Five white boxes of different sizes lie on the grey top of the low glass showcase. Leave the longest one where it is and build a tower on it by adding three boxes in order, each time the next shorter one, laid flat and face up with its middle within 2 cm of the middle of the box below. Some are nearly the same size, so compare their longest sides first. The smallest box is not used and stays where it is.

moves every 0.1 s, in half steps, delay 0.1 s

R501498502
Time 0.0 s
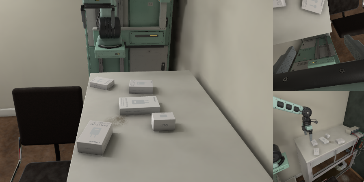C527 R458560513500600500401500489110e457480596

R505506478498502501500
R509516440494504501500
R513526407489506501500
R513532394487508502500
R515534388486508503500
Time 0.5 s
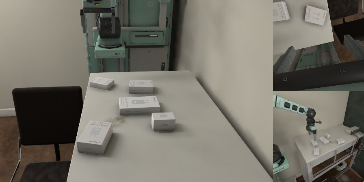C527 R460565496499600494400499493110e460480582

R519536384486508503500
R520536381485508501500
R519536384485508501500
R518536387483508502500
R520536390483506502500
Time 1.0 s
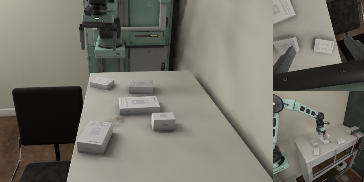C527 R464574466497598483400497501110e465486557

R520536390485506501500
R521536388485508501500
R518534387484508499500
R516530383484508499500
R514530382484508499500
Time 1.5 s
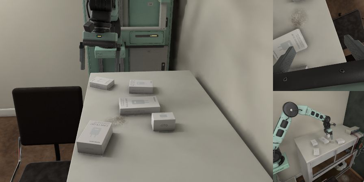C527 R469584437495596471400497508110e470499535

R516532383485508501500
R517538385483506502500
R519540388482506500500
R513542398484506499500
R505540415488506499500
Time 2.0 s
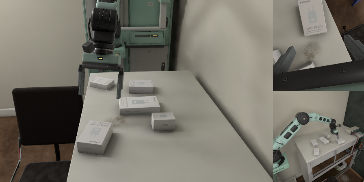C527 R473594408493591460401499514110e474520515

R501530444491504500500
hold
hold
R501496502
hold
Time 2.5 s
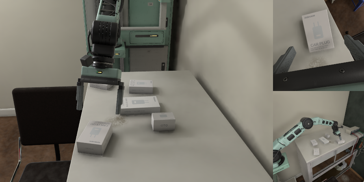C527 R473598401492590457401499516110e474528510

R501504497
R497528486
R495554471
R491568464
R493562468
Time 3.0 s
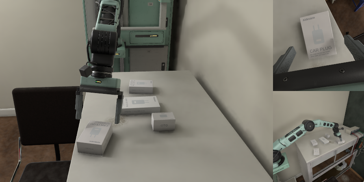C527 R472608395492590457401499516110e473538505

R495548476
R499532485
R499516494
hold
hold
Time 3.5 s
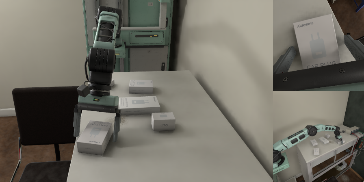C527 R471616391493590457401499516110e472548501

hold
hold
R502496504
R503494505
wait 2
R501498502500500500460
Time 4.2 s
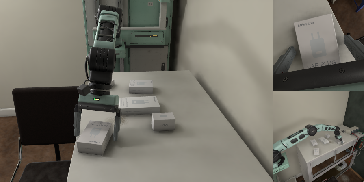C527 R471615391493590457401499516110e472547501

R501498502500500500460
R501498502500500500460
R502498504500500500464
hold
hold
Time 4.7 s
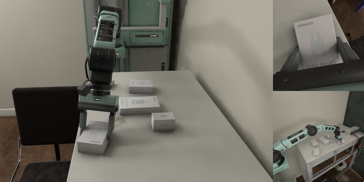C527 R471615391493590457401499516073e472547501

hold
hold
hold
R501484502
R502462504
R505438511497510499500
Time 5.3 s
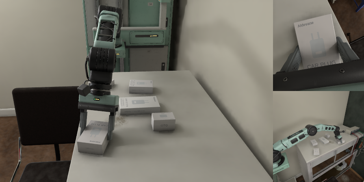C527 R471614391493590457401499516073e472546502

R512424521500522500500
R525432537500528500500
R533452550500526500500
R527472547500520500500
R512488525
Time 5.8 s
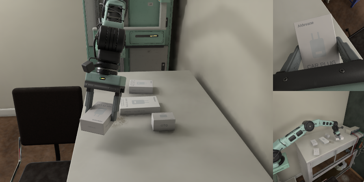C527 R477599399485590458406500534073e480532509

hold
hold
R501496502
hold
hold
R510498515498510501500
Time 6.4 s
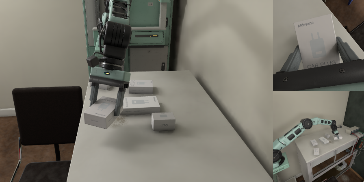C527 R477599401484590459407500536073e481532509

R522498536498524501500
R535496550500534500500
R534496552500540500500
R534496552501540502500
R533496555501540502500
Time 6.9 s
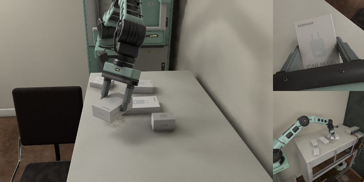C527 R484599412473590465421500561073e492528516

R533496555500540500500
R533498555500540500500
R535498554500540500500
R536498556500540500500
R536502556500540500500
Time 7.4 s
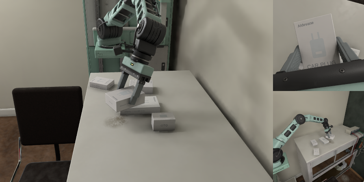C527 R493598426462590476447500585073e503527522

R534506557503540501500
R534510557503540501500
R533510555500540500500
R531518550500534500500
R526530539500528500500
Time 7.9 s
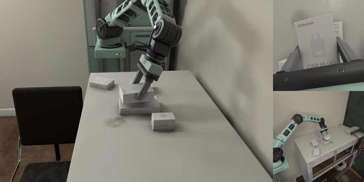C527 R502601439457590491479500598073e511529526

R515536526500518500500
R507532514500508500500
R501518506
R501508502
hold
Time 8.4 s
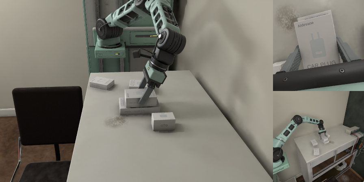C527 R504608443456590495487499599073e514532526

hold
R501500502500500500537
hold
hold
hold
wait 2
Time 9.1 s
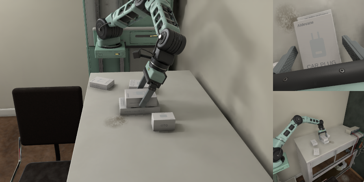C527 R504608443456590495487499599110e514532526

R499498503
R503478505499500498500
R512448510499502494500
R516428532499504485500
R515430562499508476500
R508448590500510469500
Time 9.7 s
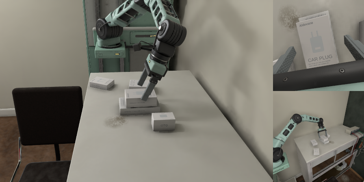C527 R506599447462593495489501599110e511521532

R502476604502510468500
R495498609502510468500e462412577
R493510613502512468500
R494522603503510470500
R496534584504508476500
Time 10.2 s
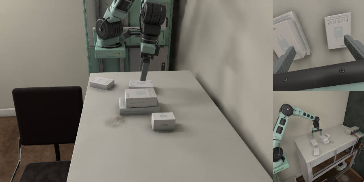C527 R506596473490599498499501600110e500499551

R499530554504506485500
R501514524
R501502506
hold
hold
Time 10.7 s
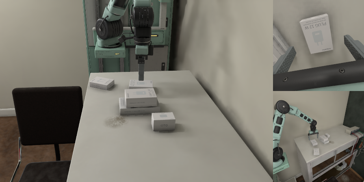C527 R506601482499600500502500600110e497496553

R499526503
R499552503
R497564504
R499556503
R499542503
R501528502
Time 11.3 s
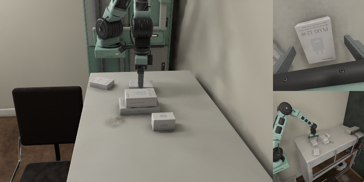C527 R505614482499600501502499600110e500501547

R500514500
hold
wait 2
R499498503500500500460
R499498503500500500460
R501498502500500500460
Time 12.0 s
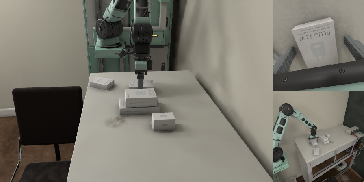C527 R505616482499600501502499600110e500502546

hold
R502500504500500500468
hold
hold
R499498503500500500493
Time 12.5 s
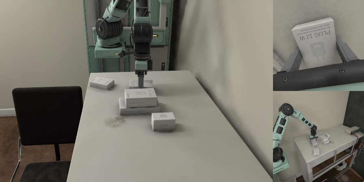C527 R505616482499600501502499600070e501502546

R499490503
R498474501
R497452495499496498500
R498432487500486500500
R499432476500480500500
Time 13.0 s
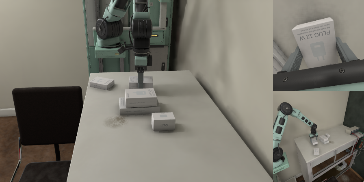C527 R505608481500600501498499600070e498499549

R499444462500480500500
R500466464500484500500
R502484481
hold
R501498502
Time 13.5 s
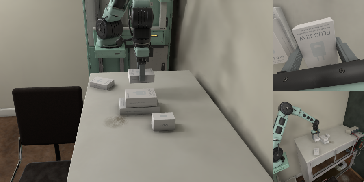C527 R505600474499600501487499599070e496499547

hold
R499494498
R498478479
R497460453
R498460423
R499472402
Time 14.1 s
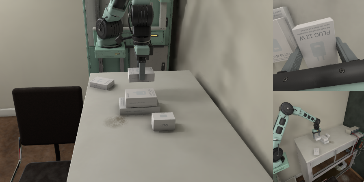C527 R505595467500600501487499599070e496502542

R498490396
R497504402
R497522426
R500530453
R499530480
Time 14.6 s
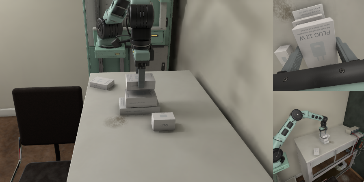C527 R504596444499600501487499599070e496518525

R500522496
R501510502
R502502504
hold
hold
R502502504500500500540
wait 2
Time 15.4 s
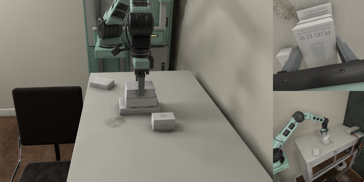C527 R504600442499600501487499599070e496519524

hold
hold
hold
R496478506500502500500
R494446510500504500500
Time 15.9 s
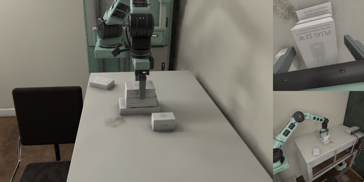C527 R504599442499600501488499599110e496519524

R477428527498510501500
R454440551498518501500
R434464574500522500500
R430488585502524499500
R429506588500524500500
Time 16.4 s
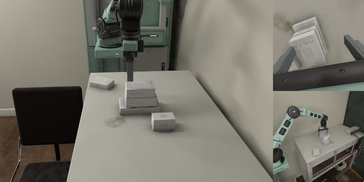C527 R492588456500600500503500600110e491504537

R425514588500524500500
R425520588500524500500e478458555
R428524589501524502500
R430528590501522502500
R425532588501524502500
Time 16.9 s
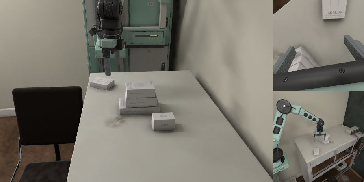C527 R473594478500600500524500597110e484492551

R434536579500522500500
R451540564502518499500
R470530544502512499500
R487514520501506502500
R497502508
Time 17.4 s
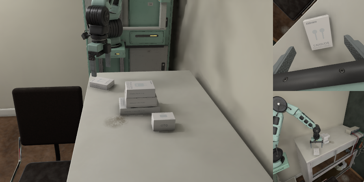C527 R462602492500600501537500593110e480489555

hold
R501498502
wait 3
R500500500
hold
hold
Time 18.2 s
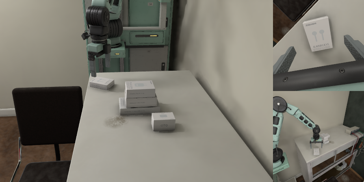C527 R462602491499600501537500593110e480490555

hold
R500526504
R499554507
R499566507
R501558502
R503544501
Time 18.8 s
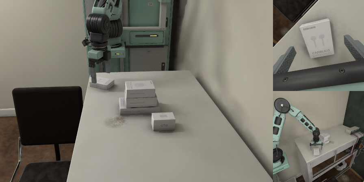C527 R462613492499600501537499593110e482494547

R502530504
R502514504
hold
hold
hold
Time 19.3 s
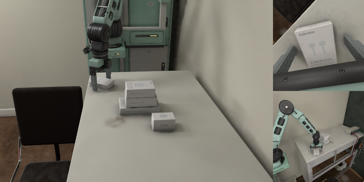C527 R462618492499600501537500593110e482495545

R501498502500500500460
R501498502500500500460
R501498502500500500460
hold
R501498502500500500463
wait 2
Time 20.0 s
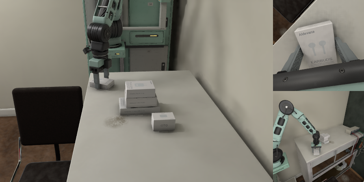C527 R462618492500600501537499593070e482495544

hold
hold
hold
R501482502
R501454502500498500500
R505422496500490500500
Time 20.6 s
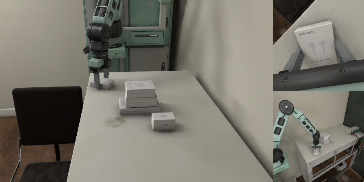C527 R462616492499600501537499593065e482494547

R513400485500480500500
R525402470500474500500
R538424455500474500500
R537456457500480500500
R521480479
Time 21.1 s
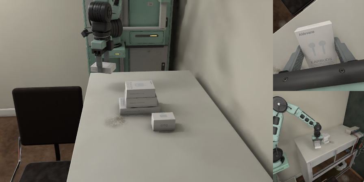C527 R468595484499600501519499598065e481490554

R505494496
hold
hold
R524490477500494500500
R548482452500490500500
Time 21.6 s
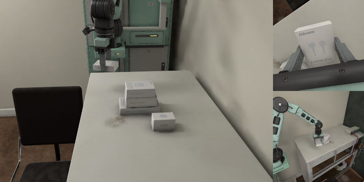C527 R469594482500600501517499599065e482491553

R562478434500486500500
R563478429500484500500
R565478428500482500500
R570480428498482501500
R571482427497484499500
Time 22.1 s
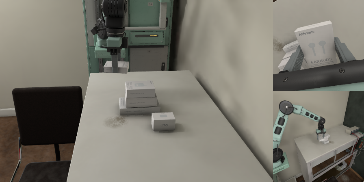C527 R485589464499600501503499600065e489499542

R571486427499484498500
R570494428499484498500
R565506433500484500500
R547520450498488501500
R529530468
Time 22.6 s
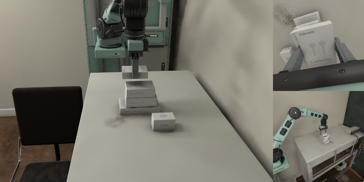C527 R502588446499600501489499599065e495514528

R513530485499498498500
R504524494
R500512500
hold
hold
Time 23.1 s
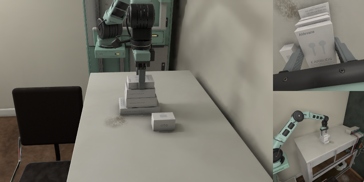C527 R505593442499600501487499599065e496517525

R501504502500500500540
R501504502500500500540
R499504503500500500540
R499504503498500501540
R500504504498500501540
R502498504500500500513
hold
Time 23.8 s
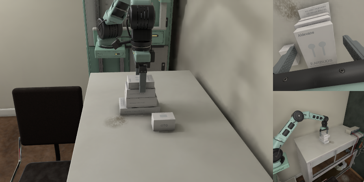C527 R505594443499600500487499599105e496517525

hold
hold
hold
R498480501
R496450500
R495424507
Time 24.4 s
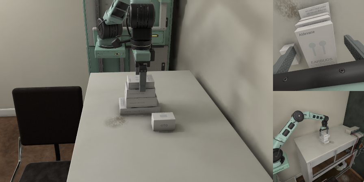C527 R504590442499600501487499599110e495517525

R496412520
R493416541
R485430561
R478448573
R476464570
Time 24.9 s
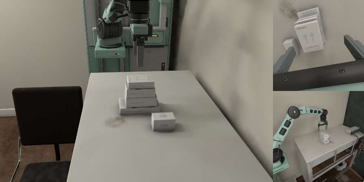C527 R501571453499600500487500599110e491504537

R481480552500500500500
R491490527
hold
hold
hold
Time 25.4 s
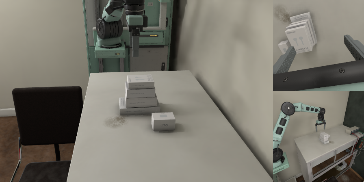C527 R498569459499600500487500599110e490499543

hold
hold
hold
hold
hold
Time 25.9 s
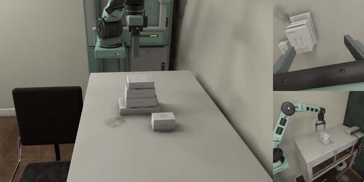C527 R498569459499600500487500599110e490499543

hold
hold
hold
hold
hold
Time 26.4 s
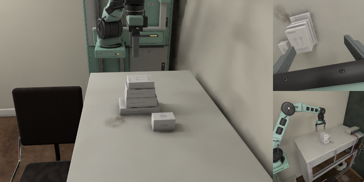C527 R498569459499600500487500599110e490499543

done
